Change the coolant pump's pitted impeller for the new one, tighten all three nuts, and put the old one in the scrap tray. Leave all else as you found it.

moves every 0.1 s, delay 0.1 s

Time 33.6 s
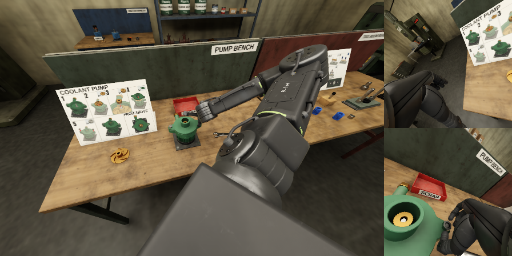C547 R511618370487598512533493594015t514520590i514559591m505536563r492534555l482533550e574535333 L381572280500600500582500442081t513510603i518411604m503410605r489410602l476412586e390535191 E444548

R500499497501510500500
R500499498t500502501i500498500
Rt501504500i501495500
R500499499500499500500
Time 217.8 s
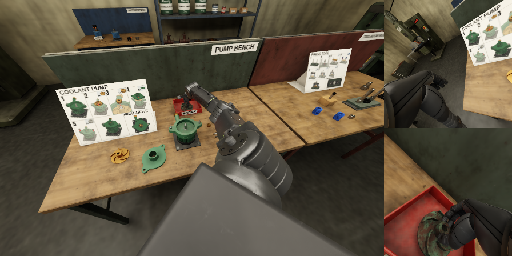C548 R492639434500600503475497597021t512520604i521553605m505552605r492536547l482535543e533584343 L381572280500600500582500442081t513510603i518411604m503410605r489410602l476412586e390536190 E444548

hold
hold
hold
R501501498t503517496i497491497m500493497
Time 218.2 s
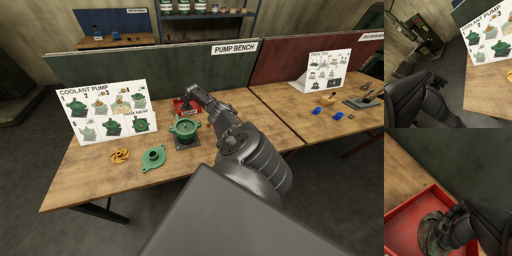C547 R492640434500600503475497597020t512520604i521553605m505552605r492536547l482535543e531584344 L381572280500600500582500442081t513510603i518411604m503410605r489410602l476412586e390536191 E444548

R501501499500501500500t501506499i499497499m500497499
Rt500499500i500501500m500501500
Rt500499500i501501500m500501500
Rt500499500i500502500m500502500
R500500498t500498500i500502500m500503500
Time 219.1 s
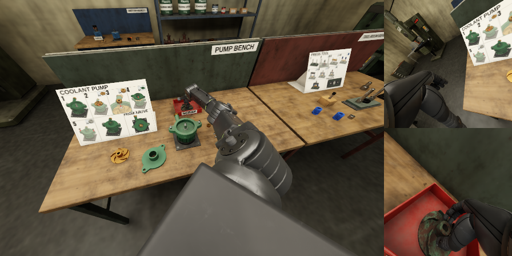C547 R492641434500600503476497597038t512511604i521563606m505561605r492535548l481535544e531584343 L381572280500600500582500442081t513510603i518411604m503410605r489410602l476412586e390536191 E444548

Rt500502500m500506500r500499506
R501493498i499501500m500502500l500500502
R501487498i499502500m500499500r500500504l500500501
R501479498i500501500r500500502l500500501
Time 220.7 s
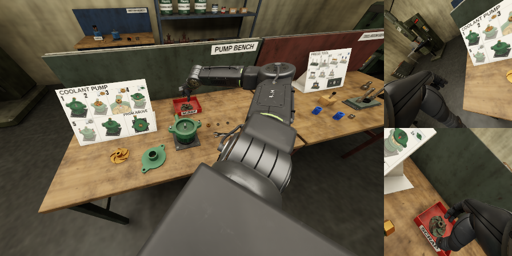C547 R492606404500600505453495588040t512513604i520566605m505566605r492534555l482533550e564547341 L381571280500600500582500442081t513510603i518411604m503410605r489410602l476412586e390535191 E444548

R495497426496488500500
R491498428497488500500
R483500431498488500500
R472502435498487500500
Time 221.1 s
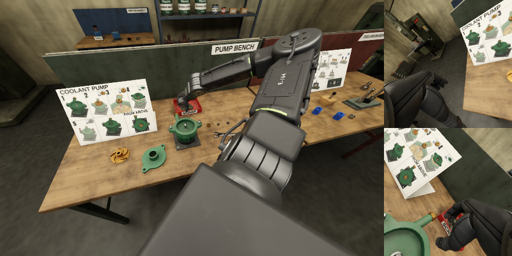C547 R488605377500600503440498580040t512513604i520566605m505566605r492534555l482533550e566527336 L381571280500600500582500442081t513510603i518411604m503410605r489410602l476412586e390535191 E444548

R461504440498486500500
R452505449499486500500
R449505459499488501500e484609518
R445505468499489501500e469630511
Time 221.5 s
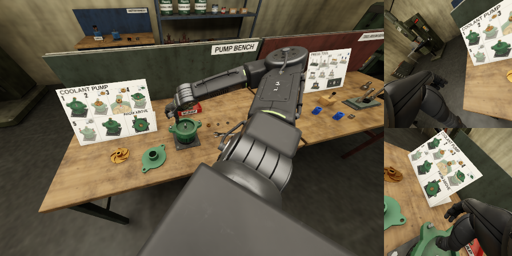C547 R473607359500600502428499570040t512513604i520566605m505566605r492534555l482533550e565547341 L381571280500600500582500442081t513510603i518411604m503410605r489410602l476412586e390535191 E444548

R440506473499489501500e448615506
R434507474500488500500e433580506
R430507474500488500500e429545508
R430507474501488500500e431523508
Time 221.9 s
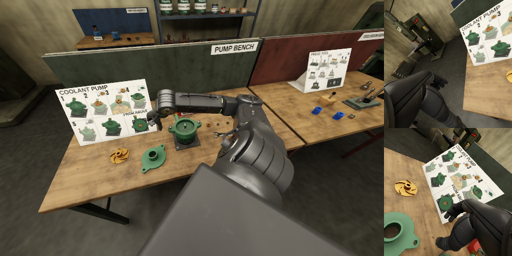C547 R455609352500600500421500562040t512513604i520566605m505566605r492534555l482533550e552575342 L381571280500600500582500442081t513510603i518411604m503410605r489410602l476412586e390535191 E444548

R433508476501488500500e435508507
R436511478500488501500e439499505
R437514479500488501500e441499501
R440522481500488501500
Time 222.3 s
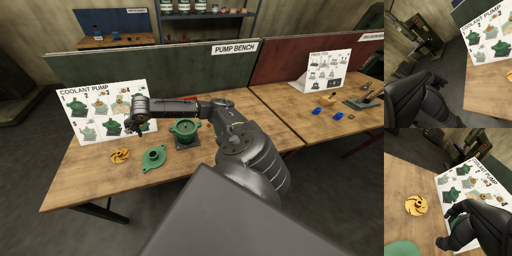C547 R432613345501600500413501550040t512513604i520566605m505566605r492534555l482533550e529581345 L381572280500600500582500442081t513510603i518411604m503410605r489410602l476412586e391535191 E444548

R444530483500489501500
R451540484500489501500
R459547485500489501500
R469544487501491501500
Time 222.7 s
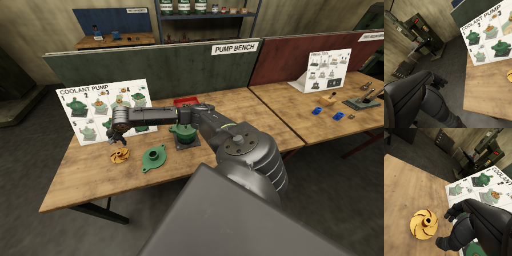C547 R414623339501600500407501537040t512513604i520566605m505566605r492534555l482533550e512584342 L381572280500600500582500442081t513510603i518411604m503410605r489410602l476412586e391535191 E444548

R479535491501494502500
R488522495500497502500
R495512498500498501500
hold
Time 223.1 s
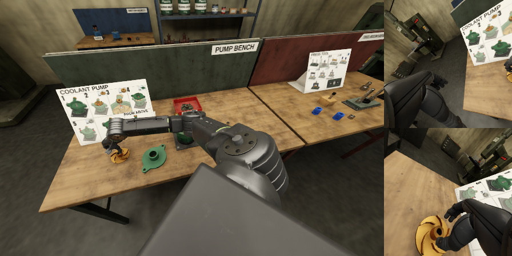C547 R406635336501600500405501530040t512513604i520566605m505566605r492534555l482533550e504589337 L381572280500600500582500442081t513510603i518411604m503410605r489410602l476412586e391535191 E444548

R501501500
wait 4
R501499500
R501499501
hold
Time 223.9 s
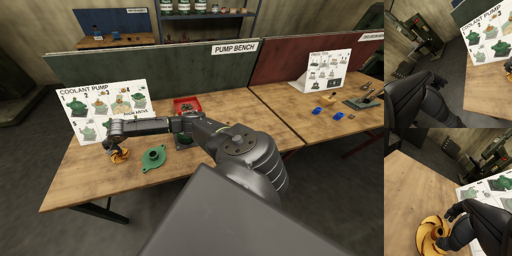C547 R406635336500600500405500530040t512513604i520566605m505566605r492534555l482533550e504589337 L381572280500600500582500442081t513510603i518411604m503410605r489410602l476412586e391535191 E444548

hold
hold
R502506500
R503513501500501500500
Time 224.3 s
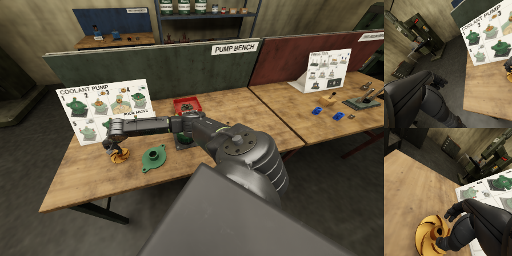C547 R406635336500600500405500530040t512513604i520566605m505566605r492534555l482533550e504589337 L381572280500600500582500442081t513510603i518411604m503410605r489410602l476412586e391535191 E444548

R502518501
R502517501
R501512500
hold
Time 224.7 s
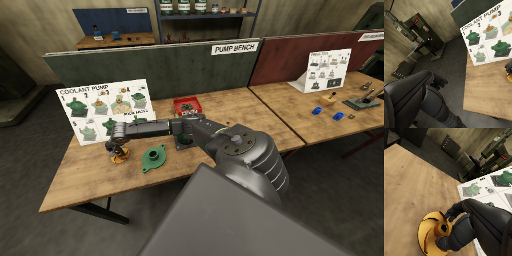C547 R406641337501600500405501531040t512513604i520566605m505566605r492534555l482533550e504591336 L381572280500600500582500442081t513510603i518411604m503410605r489410602l476412586e391535191 E444548

hold
Rt500503500i500497500m500498500
Rt500505500i500495500m500495500
Ri500495500
Rt500504500i500495500m500495500
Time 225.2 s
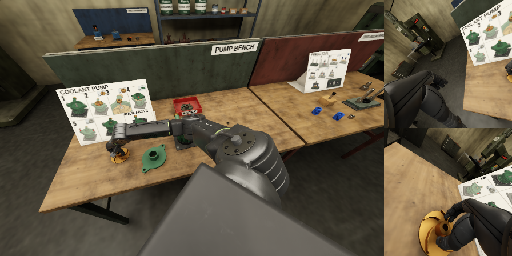C547 R406641337500600500405500531036t513515604i520563605m505565605r492534555l482533550e504592336 L381572280500600500582500442081t513510603i518411604m503410605r489410602l476412586e391535191 E444548

Rt500504500i500495500m500496500
Rt500504500i500495500m500496500
Rt500504500i500495500m500496500
Rt500505500i500495500m500496501
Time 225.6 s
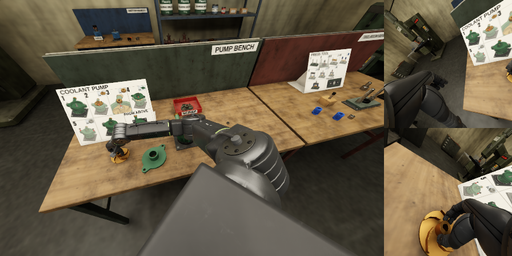C547 R406641337500600500405500531027t513519605i520557605m505559605r492534555l482533550e504592336 L381571280500600500582500442081t513510603i518411604m503410605r489410602l476412586e391535191 E444548

Rt500499500i500499500m500496501
Rm500495500
Rt500504499i500496499m500499499
Rt501512498i499492498m500497498r500500499l500500499
Rt502520495i499489497m500493497r500500497l501500498
R501498499t502524493i498488496m500490496
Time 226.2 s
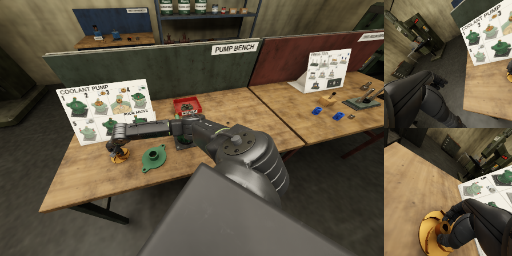C547 R406641337501600500405500531023t512519605i520555606m505555605r492534555l482533550e504592336 L381572280500600500582500442081t513510603i518411604m503410605r489410602l476412586e391535191 E444548

R501494500l501500498
R500489500i498488496r500500498l501500498
R500484499r500500498
R500484498r500500498l500500498
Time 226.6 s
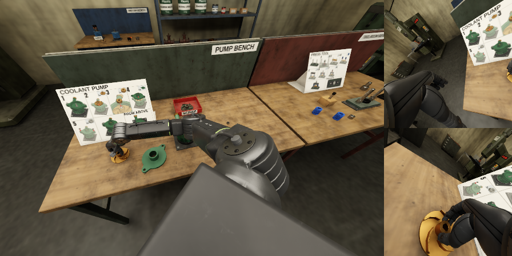C547 R406641337501600500405501531021t512521605i521554606m505554605r492534552l483533548e504591336 L381572280500600500582500442081t513510603i518411604m503410605r489410602l476412586e391535191 E444548

R501486498
R501491499t503522493r500500498l500500498
hold
hold
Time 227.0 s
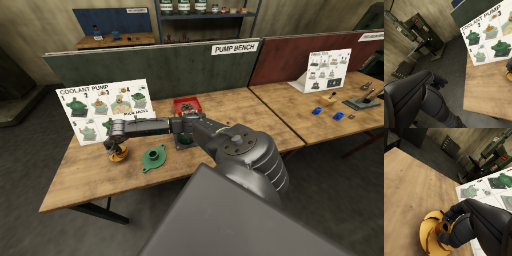C547 R406636337500600500405500531021t512521605i521554606m505555605r492534550l482533546e504590337 L381571280500600500582500442081t513510603i518411604m503410605r489410602l476412586e391535191 E444548

Rr500501498l500501499
hold
hold
R504490500500502500500
R508481502500504500500i497487496r499501499l500501499
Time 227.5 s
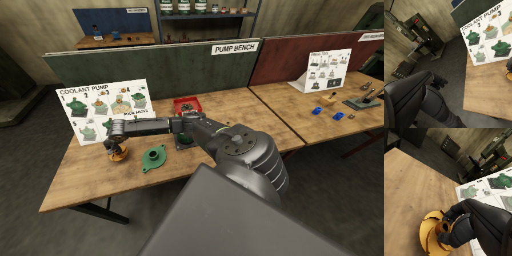C547 R406636337501600500405500531021t512521605i521554606m505554605r492534548l482534544e504590337 L381572280500600500582500442081t513510603i518411604m503410605r489410602l476412586e391535191 E444548

R516467504500508500500
R523455505500511500500
R527445507500513500500
R530441509500515500500e517471519
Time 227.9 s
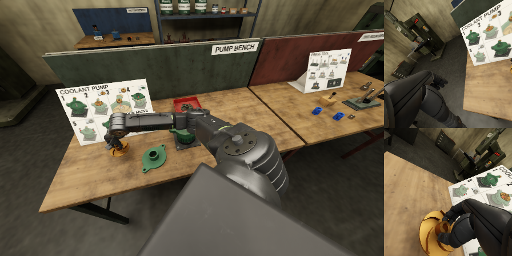C547 R412625338500600500408500540021t512521605i520554606m505554605r491535547l482535543e508588339 L381572280500600500582500442081t513510603i518411604m503410605r489410602l476412586e391535191 E444548

R537444511500516500500e524459523
R545451513500517500500e532452524
R554465516500517500500e544452521
R561478518500517499500e549456515
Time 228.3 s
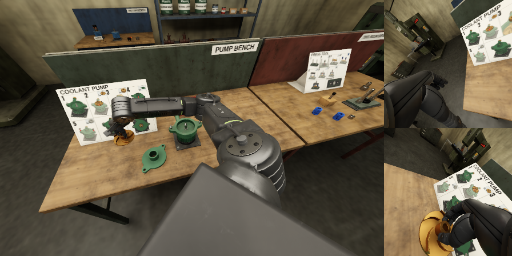C547 R426607343499600501418499558021t512521605i520554606m505554605r491535547l482535543e520572348 L381572280500600500582500442081t513510603i518411604m503410605r489410602l476412586e391535191 E444548

R565488521499517499500e556459509
R567493522499516499500e559468502
R567497521499516499500e560476496
R566498520499516499500e559481491
